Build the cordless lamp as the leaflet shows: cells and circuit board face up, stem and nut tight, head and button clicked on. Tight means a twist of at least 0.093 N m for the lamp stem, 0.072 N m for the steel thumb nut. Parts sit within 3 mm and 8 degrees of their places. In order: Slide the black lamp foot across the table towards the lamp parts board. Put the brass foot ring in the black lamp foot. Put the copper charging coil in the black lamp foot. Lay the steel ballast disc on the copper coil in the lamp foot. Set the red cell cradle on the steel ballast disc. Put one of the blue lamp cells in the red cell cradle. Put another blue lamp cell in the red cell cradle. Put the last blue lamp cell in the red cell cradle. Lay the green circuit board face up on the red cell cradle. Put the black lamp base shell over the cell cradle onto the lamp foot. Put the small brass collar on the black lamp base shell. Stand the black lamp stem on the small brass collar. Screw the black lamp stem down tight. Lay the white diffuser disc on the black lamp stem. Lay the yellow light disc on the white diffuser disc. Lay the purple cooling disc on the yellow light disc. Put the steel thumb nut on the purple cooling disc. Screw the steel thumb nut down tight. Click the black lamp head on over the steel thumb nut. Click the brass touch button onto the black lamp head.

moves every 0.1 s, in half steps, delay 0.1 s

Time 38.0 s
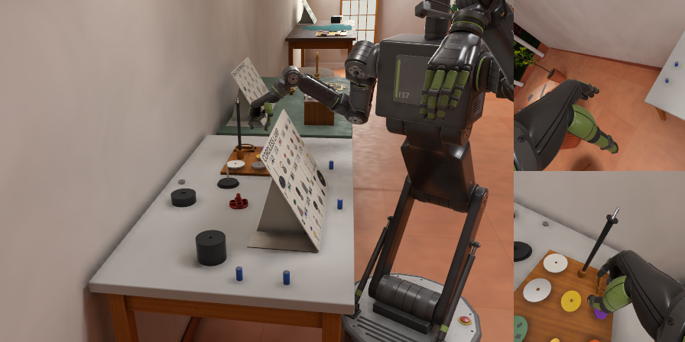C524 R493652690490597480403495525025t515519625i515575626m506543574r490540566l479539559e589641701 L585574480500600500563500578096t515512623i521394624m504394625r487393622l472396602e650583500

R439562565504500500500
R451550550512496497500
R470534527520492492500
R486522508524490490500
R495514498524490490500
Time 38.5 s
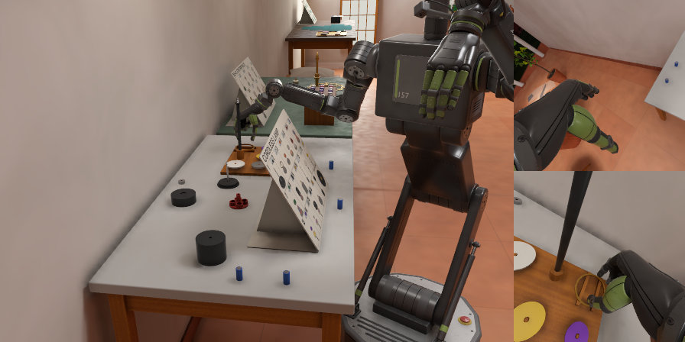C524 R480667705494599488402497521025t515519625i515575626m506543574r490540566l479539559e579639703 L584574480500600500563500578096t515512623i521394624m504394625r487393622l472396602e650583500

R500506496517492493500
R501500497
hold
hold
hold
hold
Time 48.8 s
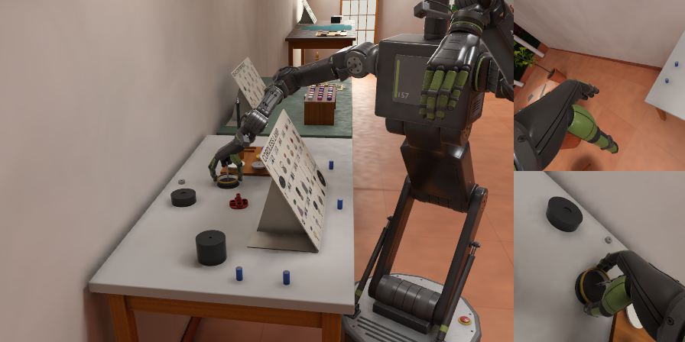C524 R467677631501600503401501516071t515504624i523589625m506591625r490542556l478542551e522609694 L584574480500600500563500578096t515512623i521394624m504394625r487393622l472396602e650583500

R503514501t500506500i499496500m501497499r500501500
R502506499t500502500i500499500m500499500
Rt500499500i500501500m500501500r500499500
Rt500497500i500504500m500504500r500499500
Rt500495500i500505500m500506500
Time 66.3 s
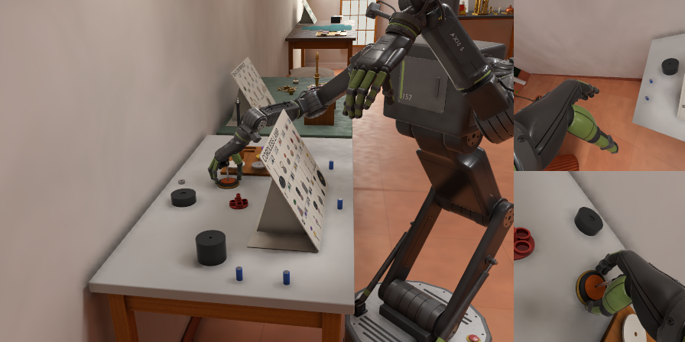C524 R467677631499600501402500478065t515508625i523587626m506587625r490543559l478540555e546630690 L553574485500600500582500558096t515512623i521394624m504394625r487393622l472396602e621583487

R503460500t500501500i500499500m500497500r500498504
R501432502r500500502
R500406503r500500502l501500501
R510410517500494500500m500499500r500500502
R530438543500484500500
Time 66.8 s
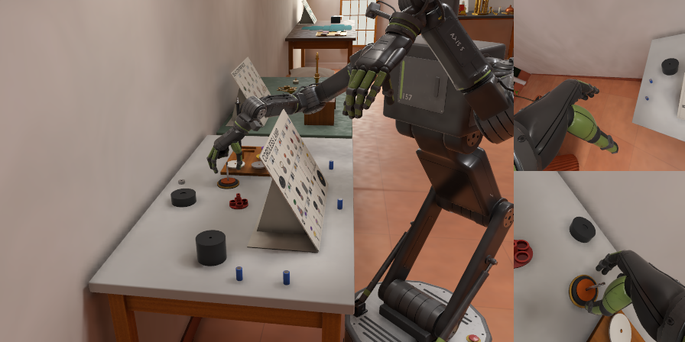C524 R467664631499600501402499478063t515508625i523586626m506586625r490540564l478539559e543626691 L553574486500600500582500558096t515512623i521394624m504394625r487393622l472396602e621583487

R537472562499476498500t500495500i500505500m500504500
R523488570499470498500m500505500
R530496563499468498500e546474551
R559502548500468500500e568520537
R584514542500470500500e586540531
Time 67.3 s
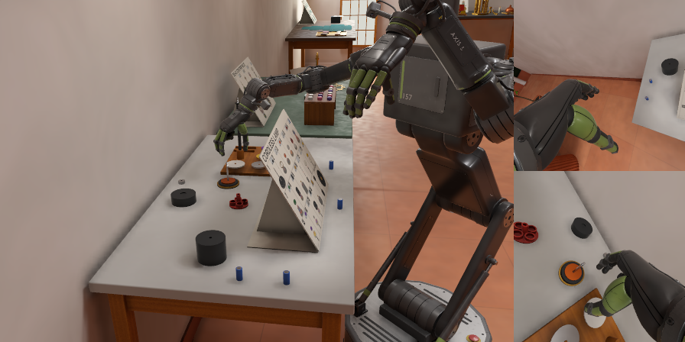C524 R473656646499600500410499457071t514504625i523590626m506590625r490540566l479539559e551613708 L553574486500600500582500558096t515512623i521394624m504394625r487393622l472396602e621583487

R584534545502470499500e589536525
R571552544500470497500
R549554535499476498500
R528540524500484500500
R514520512
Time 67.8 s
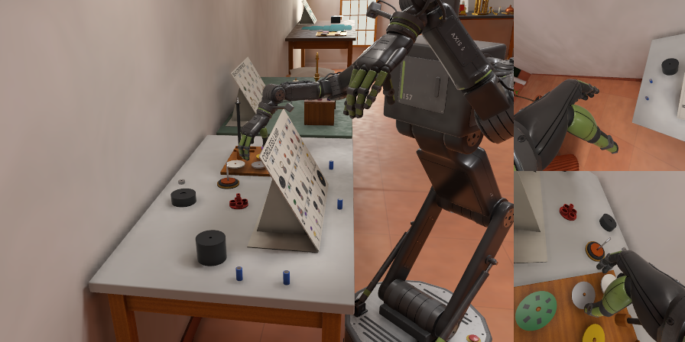C524 R492666657499600499424499435072t515503625i523590626m506590625r490540566l479539559e573622714 L553574486500600500582500558096t515512623i521394624m504394625r487393622l472396602e621583487

hold
hold
R503496498
R503504498
R506520498
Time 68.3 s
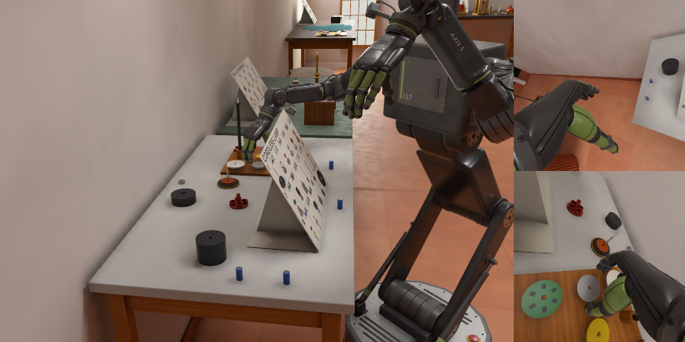C524 R493669658500600500426500432072t515503625i523590626m506590625r490540566l479539559e575622714 L553574485500600500582500558096t515512623i521394624m504394625r487393622l472396602e621583487

R506532498
R506528498
R503516498
hold
hold
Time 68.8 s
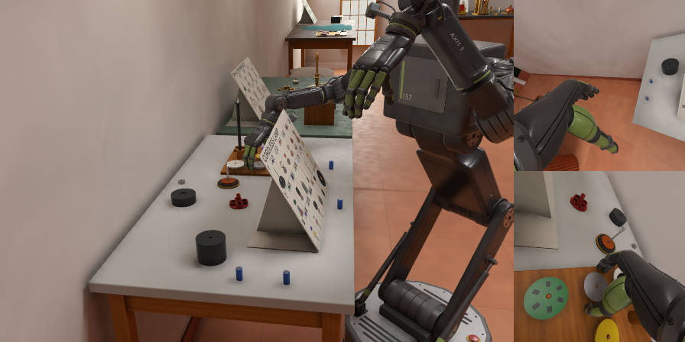C524 R494675658500600500426500432072t515503625i523590626m506590625r490540566l479539559e576624713 L552574486500600500582500558096t515512623i521394624m504394625r487393622l472396602e621583487

R503498500t500502500i500497500m500497500
Rt500509500i500490500m500495500
Ri500496500m500495500
Rt500503500i500496500m500495500
Rt500503500i500497500m500495500
Ri500497500m500499500
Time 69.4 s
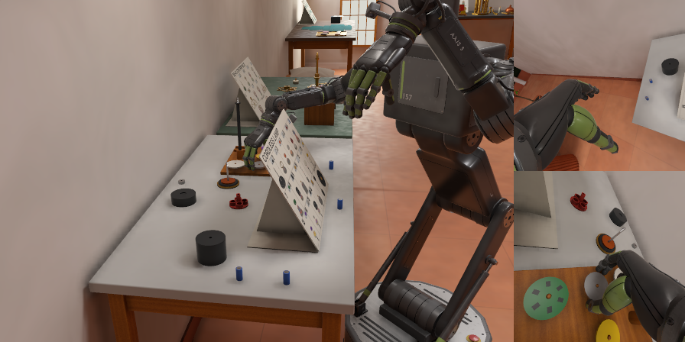C524 R494675658500600500426500432059t515511625i523584626m506585626r490540566l479539559e576625713 L553574485500600500582500558096t515512623i521394624m504394625r487393622l472396602e621583487

Rt501507499i500496499m500497499r500500498l500500498
Rt501508499i500496499r500500497l500500497
Rt501508499i500495500m500495499
Rt500508499i500495500r500500497l501500497
Rm500495500r500500497
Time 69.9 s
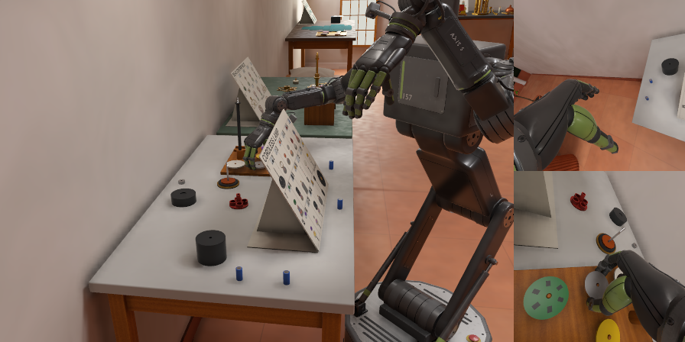C524 R494676658500600500426500432051t515514624i524579625m506581625r490540563l479539556e576625713 L552574486500600500582500558096t515512623i521394624m504394625r487393622l472396602e621583487

R503492498l501501498
R503488498t501509500r500500497l500500498
R503482498l500500498
R503478498
Rt501509499r500501498l500501498
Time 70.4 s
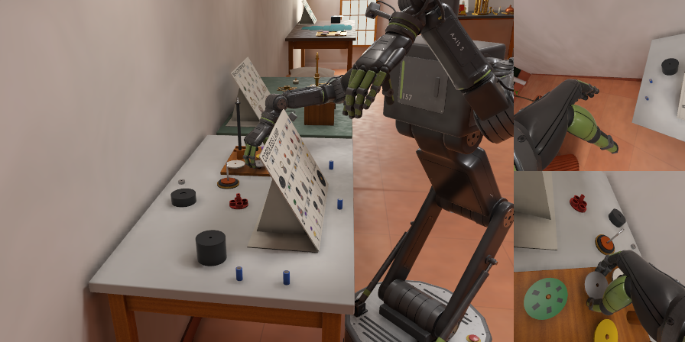C524 R494673658500600500426500432051t515514625i524579625m506581625r491539559l479540553e576624713 L552574486500600500582500558096t515512623i521394624m504394625r487393622l472396602e621583487

R503492500
hold
Rr499501499l500501499
R502494499t501509499i499495500
R496472491500498500500t501515498i499493499m500493498r499502500l500501500
R486444481500494500500t501517497i499491499m500492498r500502500
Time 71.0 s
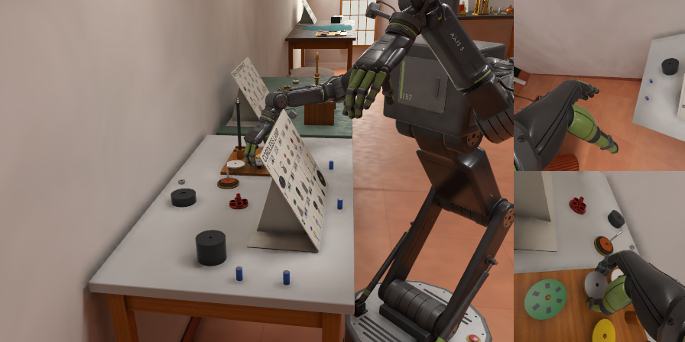C524 R494672658500600500426500432051t515514624i524579625m506581625r490541557l478541551e575624713 L553574486500600500582500558096t515512623i521394624m504394625r487393622l472396602e621583487

R474420472501492502500t501518497i499490499m500490498r500502499
R465412464501492502500t501518497
R453432448501492502500
R441462435501492502500
R440486440500494503500e415434477
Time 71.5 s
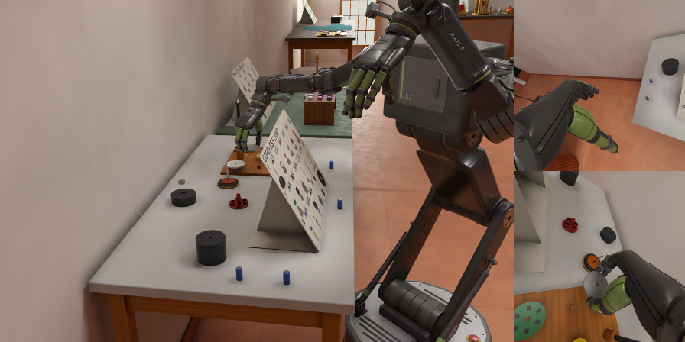C524 R486655649499600501431500428049t515515624i524578626m506580625r490543556l478542551e561614713 L553574486500600500582500558096t515512623i521394624m504394625r487393622l472396602e621583487

R448498454500496503500e434456472
R455504464500496503500e456512461
R458506461500496503500e465554446
R462514456498494501500
R469512463
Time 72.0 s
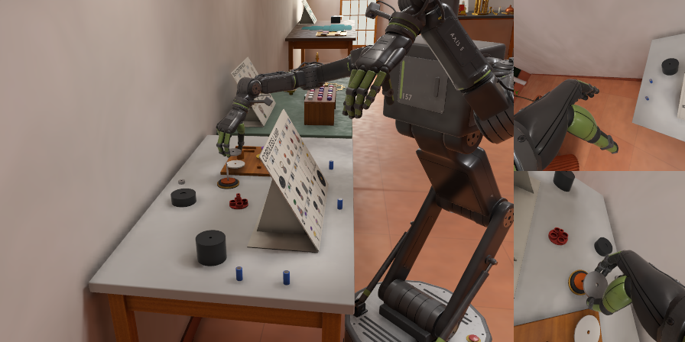C524 R471655636498600502434500424049t515515624i524578626m506580625r490543556l478542551e544610703 L553574486500600500582500558096t515512623i521394624m504394625r487393622l472396602e621583487

R486504481
hold
hold
R503496500
hold
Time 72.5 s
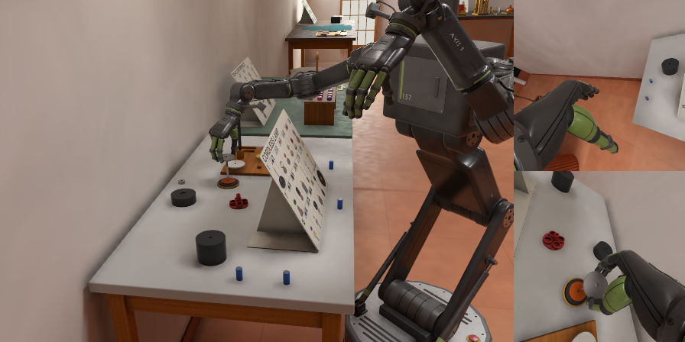C524 R467657632498600501436499423049t515515624i524578626m506580625r490543556l478542551e541615697 L553574486500600500582500558096t515512623i521394624m504394625r487393622l472396602e621583487

R502502499
R503512498496500498500
R504518499
R504514499
R503508500500500500500
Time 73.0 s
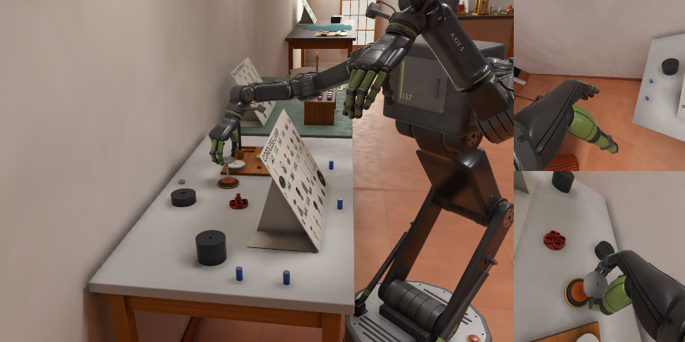C524 R467659631499600499436499423049t515515624i524578626m506580625r490543556l478542551e541617697 L552574485500600500582500558096t515512623i521394624m504394625r487393622l472396602e621583487

hold
hold
R503496498
hold
R503502500
R503514500
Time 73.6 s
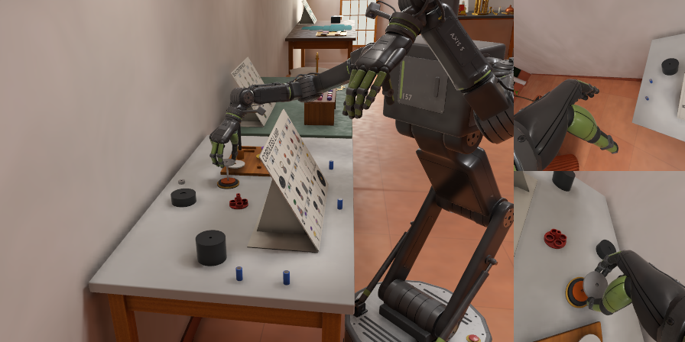C524 R467661631499600499436499423049t515515624i524578626m506580625r490543556l478542551e541617696 L553574485500600500582500558096t515512623i521394624m504394625r487393622l472396602e621583487

R502528499
R502540499
R503548500
R503548500
R503538500
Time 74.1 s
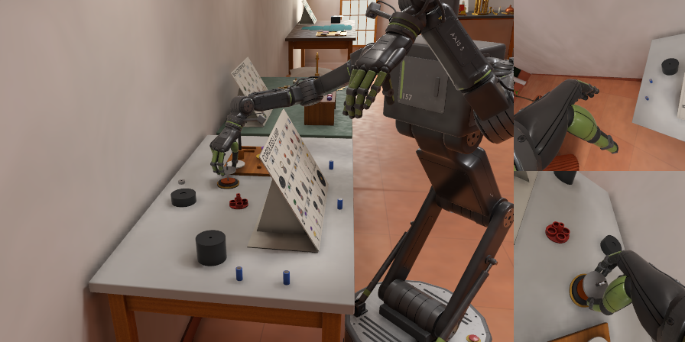C524 R467670631499600499436499423049t515515624i524578626m506579625r490543556l478542551e542621695 L553574485500600500582500558096t515512623i521394624m504394625r487393622l472396602e621583487

R504526499
R503514500
R503504500t501518497m501493499
hold
hold
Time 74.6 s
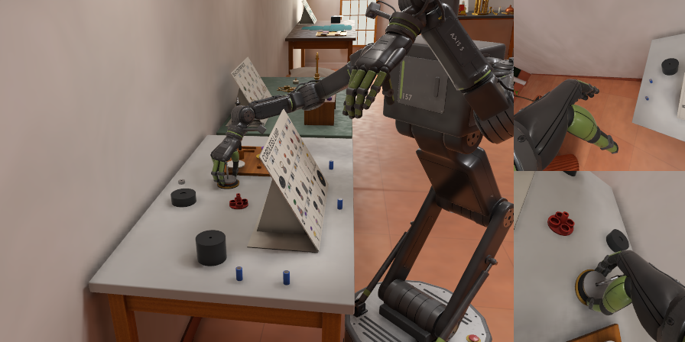C524 R467677631499600499436499423049t515515624i524578626m506579625r490543556l478542551e543624693 L553574486500600500582500558096t515512623i521394624m504394625r487393622l472396602e621583487

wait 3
R504498499
hold
hold
R503500500t502515498i499492499m500494499
Rt501506500i499497500m500498500
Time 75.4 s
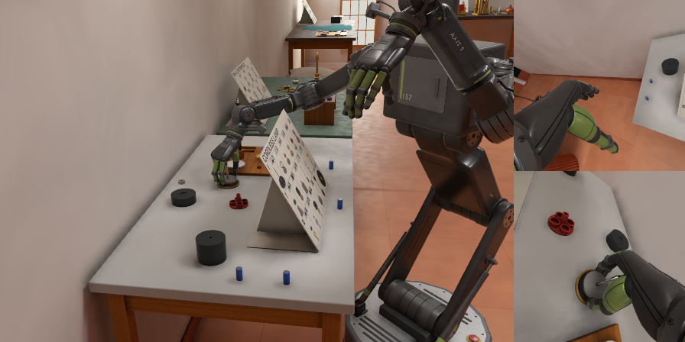C524 R467677631499600499436498423049t514515624i524578626m507579625r490543556l478542551e544624693 L553574485500600500582500558096t515512623i521394624m504394625r487393622l472396602e621583487

Rt500499500i500501500m500501500
Rt500497500i500503500m500503500
Rt500496500i500505500m500505500
Rt500490500i500511500m500512501r500500503l500500502
Ri500509500m500513501r500499504l500499503
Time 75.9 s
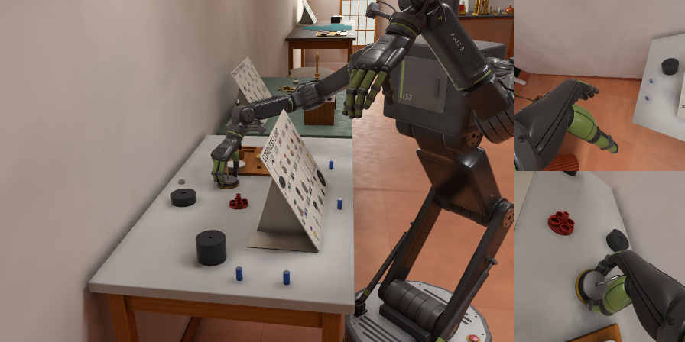C524 R467677632499600499436499423056t514511624i524582626m506582625r490543556l478542551e544624693 L553574485500600500582500558096t515512623i521394624m504394625r487393622l472396602e621583487

Rt501495500i500505500m500507500r500496505l500499503
R502492499m500500499r500498505l501498505
R503476498m500497500r500500504
R504456499r500501503l501499504
R503430500r500500502l500500502
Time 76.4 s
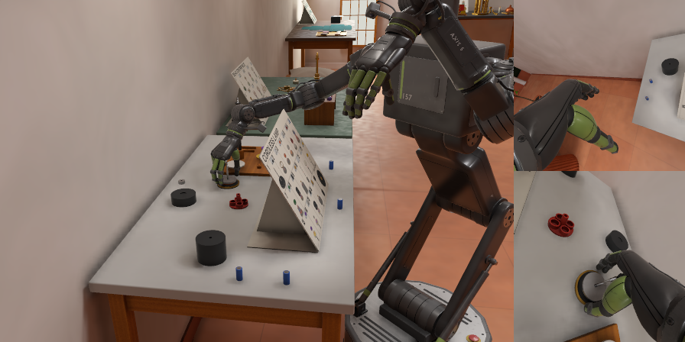C524 R467675631499600499436499423071t515504625i524589626m506590625r490541563l479539557e543624694 L552574486500600500582500558096t515512623i521394624m504394625r487393622l472396602e621583487

R500410500500498500500r500500502
R505420486500492500500l500500501
R510448467500484500500r500500501
R515484446500476500500
R518508434500470497500
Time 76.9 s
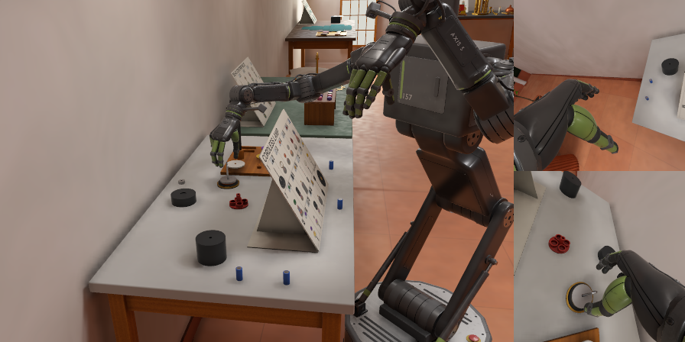C524 R468658627499600499442499418070t515504625i524589626m506590626r490541566l479539559e540617695 L553574486500600500582500558096t515512623i521394624m504394625r487393622l472396602e621583487

R520518427502466499500
R522518426500466500500
R525518426498466501500
R523518428500466500500
R521516429500468500500
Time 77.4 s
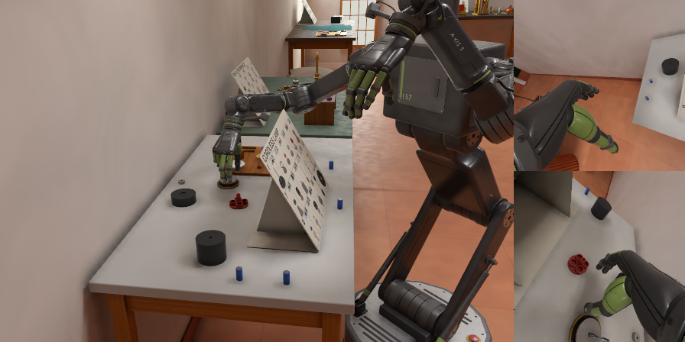C524 R473663608500600499470499405070t515504625i524589626m506590626r490541566l479539560e535624682 L552574485500600500582500558096t515512623i521394624m504394625r487393622l472396602e621583487

R521516429500468500500
R520514440500470500500
R517512452500476500500
R512506473500486500500
hold
